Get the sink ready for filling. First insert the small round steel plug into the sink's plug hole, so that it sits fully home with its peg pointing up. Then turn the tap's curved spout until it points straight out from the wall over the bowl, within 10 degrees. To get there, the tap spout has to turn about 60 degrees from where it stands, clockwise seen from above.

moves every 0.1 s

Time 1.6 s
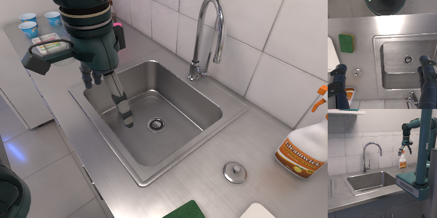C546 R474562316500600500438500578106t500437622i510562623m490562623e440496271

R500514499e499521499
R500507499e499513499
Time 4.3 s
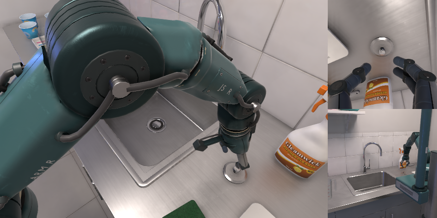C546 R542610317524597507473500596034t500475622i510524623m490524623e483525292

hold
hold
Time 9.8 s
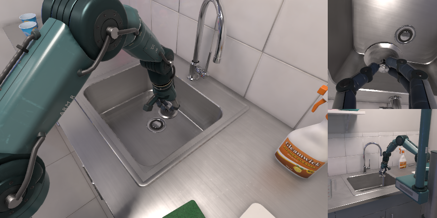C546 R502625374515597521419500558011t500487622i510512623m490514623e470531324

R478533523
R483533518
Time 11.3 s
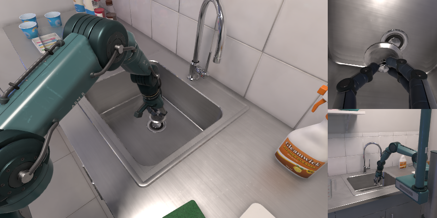C546 R493644384515597521419500559012t500487623i510512623m490514623e467546338

hold
R498508504500499499500t500511495
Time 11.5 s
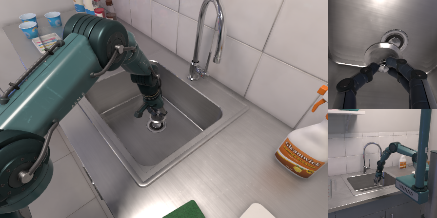C546 R493644385515597521419500559012t500487622i510512623m490514623e467546338

R497518511i500494497
R497525517t500512495i500493497m500488495
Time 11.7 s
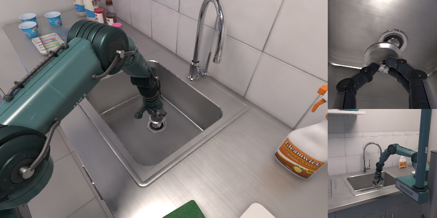C546 R493649388515597521419501558012t500487622i510512623m490514623e467550341

R497529519
R497530518t500514494i500492497m500486494
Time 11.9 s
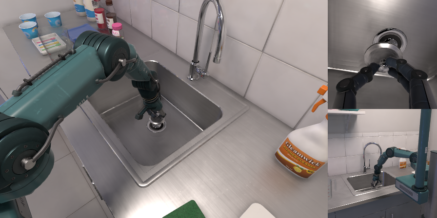C546 R492656392515597520419501558012t500487622i510512623m490514623e466557344

R497529514
R498526510
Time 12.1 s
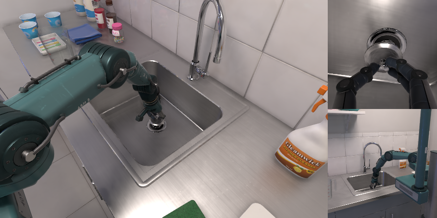C546 R492663395515597520419501558011t500487622i510512623m490514623e465565347

R498523506
R499519503
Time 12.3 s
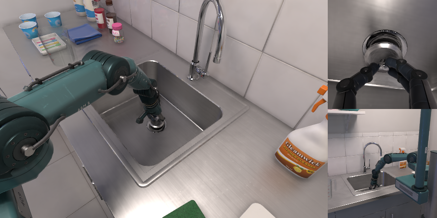C546 R492668397515597520419501558011t500487622i510511623m490514623e464571348

R499516501
R500512500
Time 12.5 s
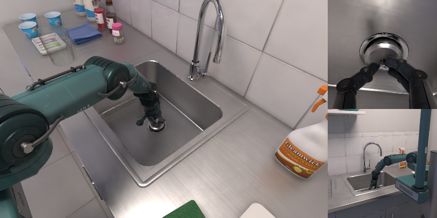C546 R492671397515597521419501558011t500487622i510511623m490514623e464575349

R500508499
hold
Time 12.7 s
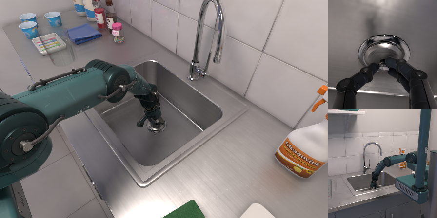C546 R492672397516597521419501558011t500487622i510511622m490514623e463577349

Rt500512495i500495498m500488495
Rt500513494i500494498m500487495
Rt500512495i500495499m500488496
Rt500510496i500496499m500490497
Rt500503499i500498500m500497499
Rt500499500i500501500m500501500
Rt500498500i500502500m500502500
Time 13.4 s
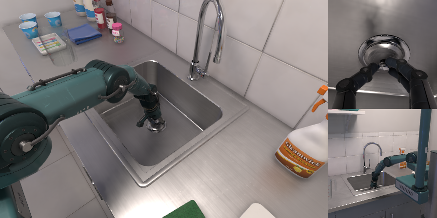C546 R492672397516597521419501558013t500486623i510512623m490516624e463577349

Rt500497500i500503500m500503500
Rt500496500i500504500m500504500
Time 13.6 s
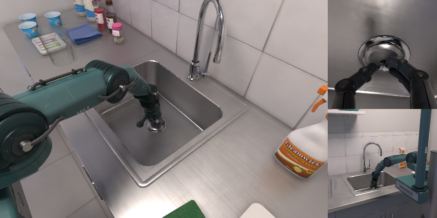C546 R492673397516597521419501558016t500485623i510513623m490517624e463578349

Rt500488500i500512500m500511500
Rt500484499i500517500m500514499
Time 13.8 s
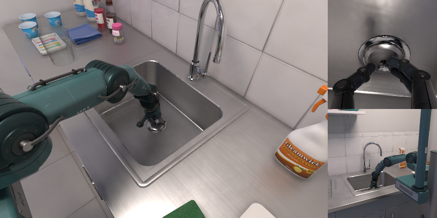C546 R492673397516597521419501558024t500480623i510517623m490521624e463578349

hold
Rt500493500
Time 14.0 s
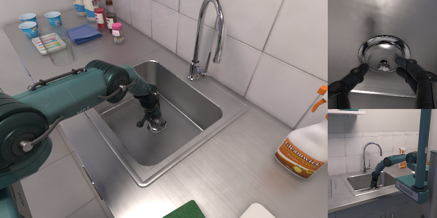C546 R492673397516597521419501558044t500470622i510528623m490529623e463578349

hold
Rm500501500
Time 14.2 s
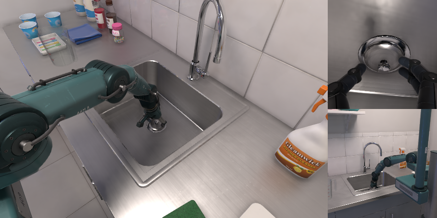C546 R492673397516597521419501558049t500468622i510531623m490532623e463578349

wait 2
R499497498
R498490497
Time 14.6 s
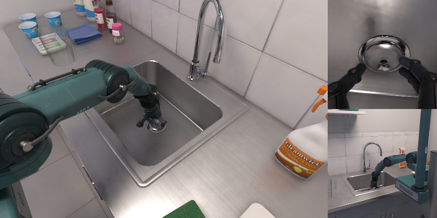C546 R492672397516597521419501558049t500468622i510531623m490532623e463577349

R498482495
R498473492e504474495
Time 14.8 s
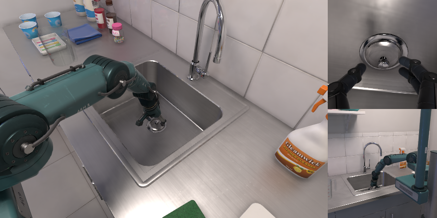C546 R491669397516596521419501558049t500468622i510531623m490532623e464573349

R500465490
R507459487502499499500
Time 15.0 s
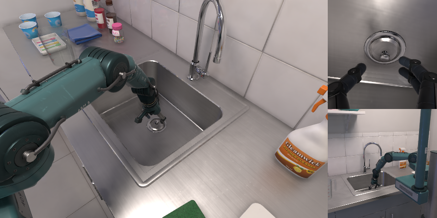C546 R491662395516596521419501558049t500468622i510531623m490532623e465565346

R514455485504497499500
R522455482505497498500
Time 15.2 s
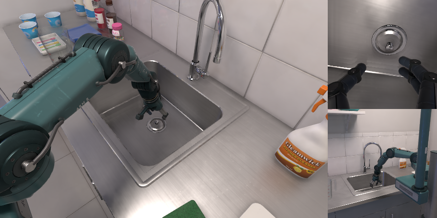C546 R494652392517596524417500556049t500468622i510531623m490532623e467556342

R527457482505497498500
R528458482505496498500
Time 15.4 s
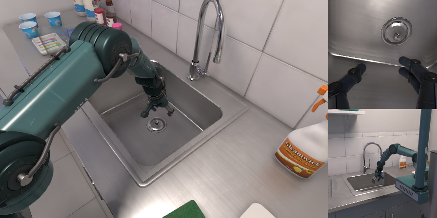C546 R500643388518594528416500555049t500468622i510531623m490532623e470548336

R528458482505496497500
R528457482505497497500
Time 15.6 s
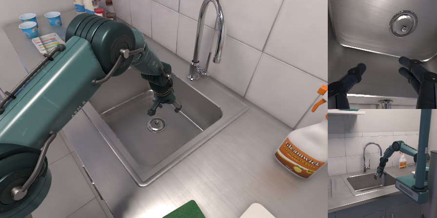C546 R506634384519593532415500552049t500468622i510531623m490532623e472542329

R527456482506497498500
R525456483506496498500
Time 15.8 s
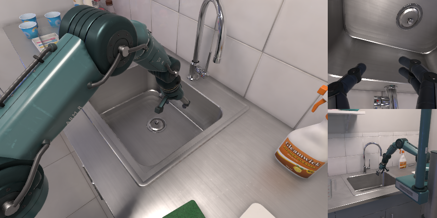C546 R511624380520591537414499550049t500468622i510531623m490532623e473537322

R524455483506496497500
R523454484506497497500
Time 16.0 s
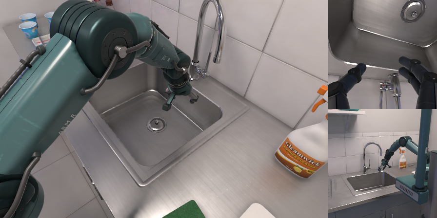C546 R517615377521589541412499548049t500468622i510531623m490532623e474533315

R522454484505497497500
R520453484505496497500
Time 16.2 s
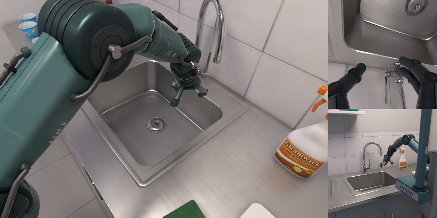C546 R521605373523586545411500546049t500468622i510531623m490532623e474529310

R520453486506496498500
R520454493506497498500
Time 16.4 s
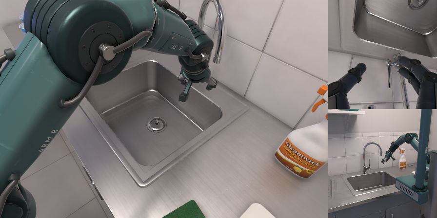C546 R526594370523584549410499543049t500468622i510531623m490532623e474526304

R520458501505497498500
R519466511503498498500
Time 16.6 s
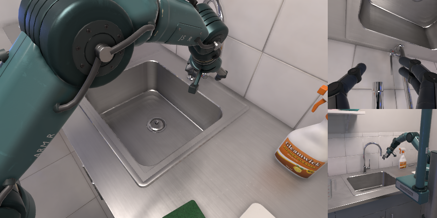C546 R530585370523582553409499541049t500468622i510531623m490532623e475525303

R518475519
R514484523
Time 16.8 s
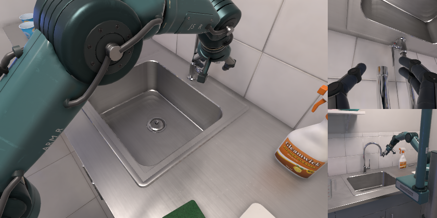C546 R535579374523581554408500540049t500468622i510531623m490532623e478526306

R510490522
R507494517
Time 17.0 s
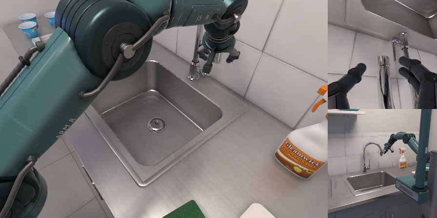C546 R537577379523581554408499540049t500468622i510531623m490532623e480529311

R505496512
R502497506
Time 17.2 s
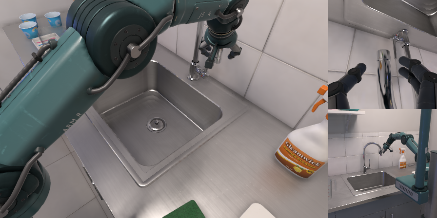C546 R539577382523581554408500540049t500468622i510531623m490532623e481531314

R500499502
hold
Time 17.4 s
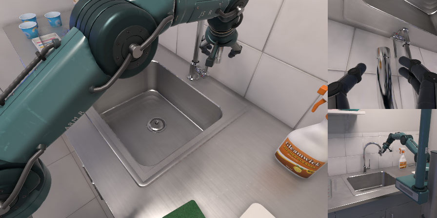C546 R539577382523581554408500540049t500468622i510531623m490532623e481531315

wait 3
R499499499
hold
hold
Rt500505499i500495500m500495500
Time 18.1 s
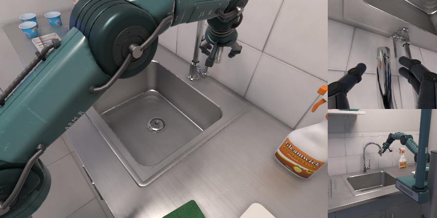C546 R539577383524581554409500540049t500468622i510531623m490532623e481531315

hold
Rt500505500i500495500m500495500
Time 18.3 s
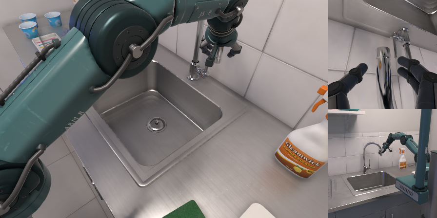C546 R539577383524581554408500540043t500471622i510528623m490529623e481531315

Rt500504500i500495500m500495500
Rt500504500i500495500m500495500
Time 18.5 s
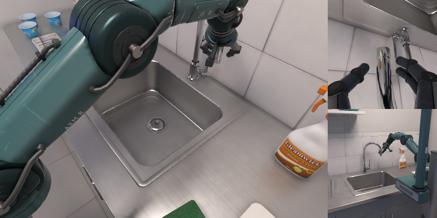C546 R539577383524581554409500540039t500473622i510526623m490527623e481531315

Rt500505500i500495500m500495500
Ri500495500m500496500
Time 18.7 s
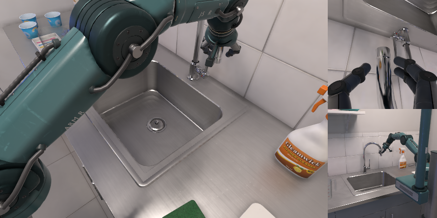C546 R539577383524581554409500540033t500476622i510523623m490524623e481531315

Rt500504500i500495500m500496500
Rt500504500i500495500m500496500
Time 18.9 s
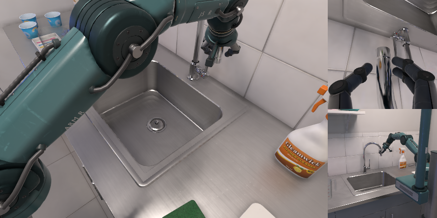C546 R539577383524581554408500540028t500478622i510520623m490521623e481531315

Rt500504500i500495500m500496500
Rt500504500i500495500m500496500
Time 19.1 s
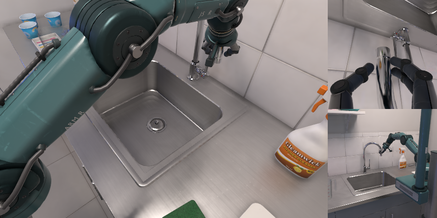C546 R539577383524581554408500540023t500481622i510517623m490519623e481531315

Rt500504500i500495500m500496500
Rt500504500i500501500m500496500
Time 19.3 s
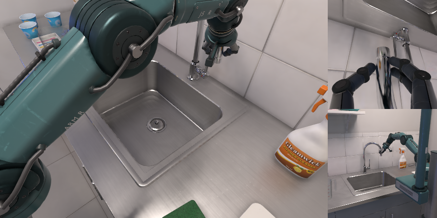C546 R539577383524581554408500540019t500483622i510516623m490517623e481531315

Rt500499500i500501500m500496500
R495500498500502500500t500502499i500497499m500499500
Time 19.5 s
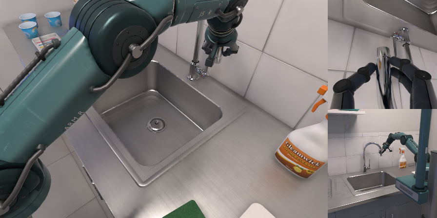C546 R539577383524581554409500541020t500483622i510517623m490516623e481531315

R488500498500504500500t500506498i500492498m500496499
R479499497500507500500i500493498
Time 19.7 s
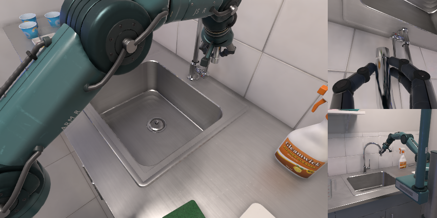C546 R536577382526581553410500544018t500483622i510515623m490515623e479529314

R471499497500511500500i500496499
R467499499500513500500t500507498i500496499
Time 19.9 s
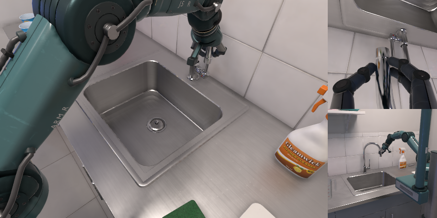C546 R530577382531581550415500552017t500483622i510515623m490515623e474524312

R465499502500513500500t500508497i500495498m500496498
R464499505500513500500t500509497i500493498m500494498
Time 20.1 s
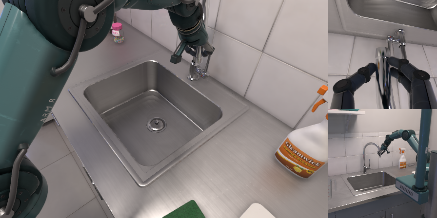C546 R522577383536581547420500560017t500484622i510515623m490515623e469520312

R464499508500514500500t500510496m500494497e478490506
R465499511500514500500t500511496i500492497m500493497
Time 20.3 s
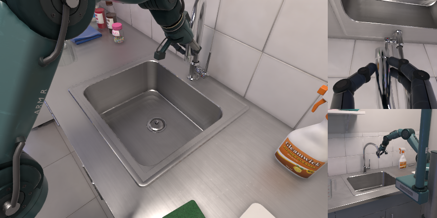C546 R515577385540581543427500568016t500484622i510515623m490515623e464517312

R467499513500514500500
R468499516500514500500
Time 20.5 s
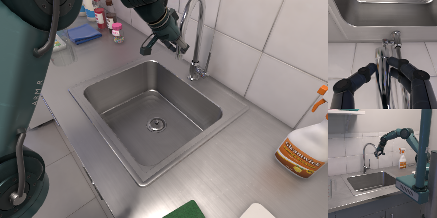C546 R508577388544581539435500576016t500484622i510514623m490515623e460516315

R469499518500514500500
R471499520500514500500
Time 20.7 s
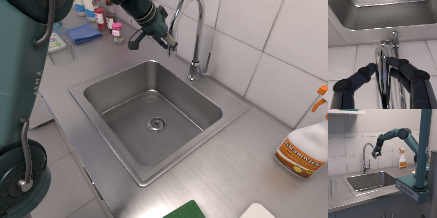C546 R502577392548581534443500582016t500484622i510514623m490515623e456516319

R475499520500513500500
R481499518500510500500
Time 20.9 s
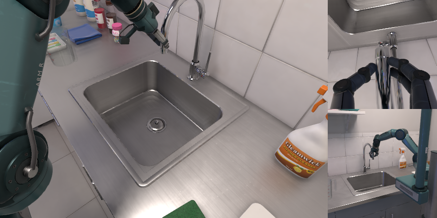C546 R497577397551581529451500587016t500484622i510515623m490515623e453517325

R486499514500508500500
R492499509500505500500
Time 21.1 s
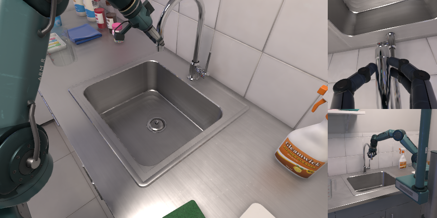C546 R494577400552581527455499589016t500484622i510515623m490515623e451519329

R497499503
hold
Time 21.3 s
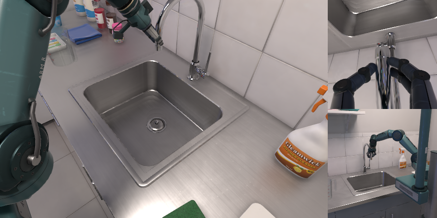C546 R494577400552581526456500590016t500484622i510515623m490515623e451519330

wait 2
Rt500508497i500493498m500495498
Rt500503499i500498499m500498499
Rt500499500i500501500m500501500
Rt500498500i500502500m500502500
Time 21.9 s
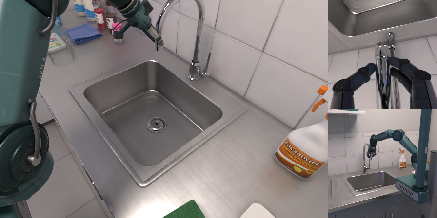C546 R494577400552581526456500590020t500483622i510517623m490516623e451519330

Rt500497500i500503500m500503500
Rt500496500i500504500m500504500
Rt500488500i500512500m500512500
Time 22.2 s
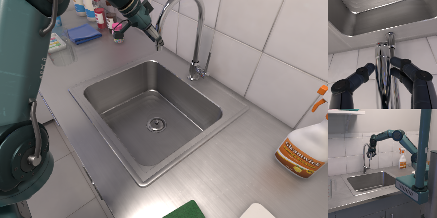C546 R494577401552581526456500590023t500481622i510519623m490518623e451519330

Rt500487500i500513500m500513500
hold
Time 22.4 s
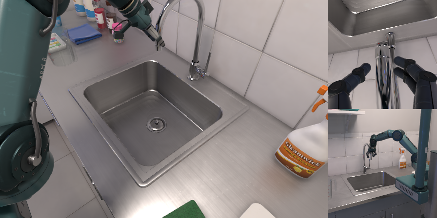C546 R494577400552581526456500590039t500473622i510526623m490526623e451519330

Rt500495500
hold
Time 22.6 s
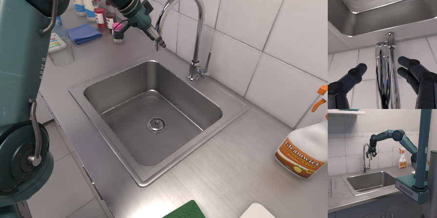C546 R494577400552581526456500590048t500468622i510531623m490531623e451519330

hold
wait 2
R498499497
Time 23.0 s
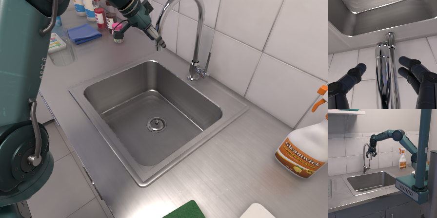C546 R494577400552581526456500590049t500468622i510531623m490531623e451519330

R490497493
R482495488
